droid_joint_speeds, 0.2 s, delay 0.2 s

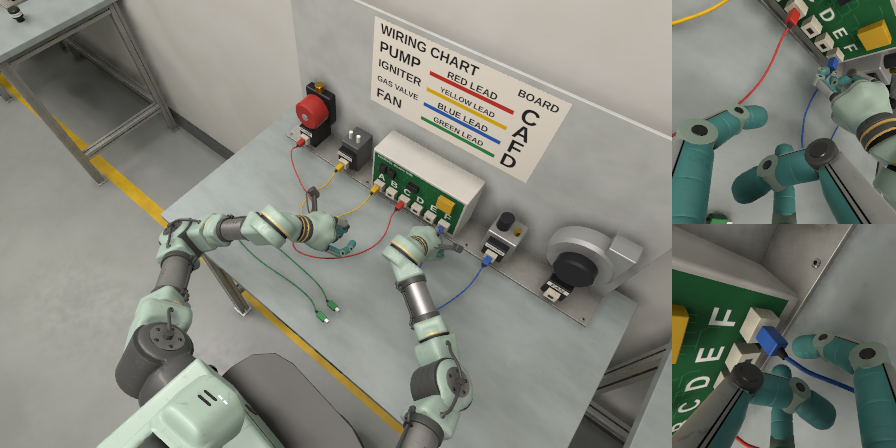R joints 67 -6 -71 60 41 -82 -94, 716 95 920, 75 6 -66, -66 -4 -75, 26, tips 0 28 101, 16 7 142, -16 6 142. L joints 41 51 -32 132 78 -98 -114, 526 231 1010, 70 -26 -67, 63 -23 74, 36, tips 0 -29 102, 21 -12 147, -21 -12 147. Torso joints 376. Base. Camera 155 -128 1896, 35 39 -85, 71 -71 -3

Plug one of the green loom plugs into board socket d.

[0.00, 0.00, 0.00, 0.00, 0.00, 0.00, 0.00, 0.75, 0.000, 0.000, -0.006, -0.005, 0.002, 0.009, 0.000, 0.000, 0.000, 0.00, 0.00, 0.00, 0.00, 0.00, 0.00, 0.00, 0.75, 0.000, 0.000, 0.000, 0.000, 0.000, 0.000, 0.000, 0.000, 0.000, 0.000, 0.000, 0.000, 0.00]
